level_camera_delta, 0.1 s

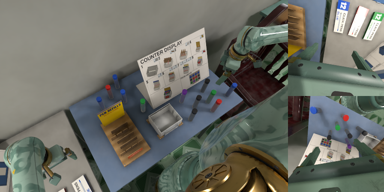R 343 646 504, -13 99 5, -37 0 -93, 110. L -326 688 108, 0 100 0, -83 0 -56, 110. Base. Camera 893, -1 86 51, 100 2 0

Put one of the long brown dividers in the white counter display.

R500521500 L499520499 B500500500
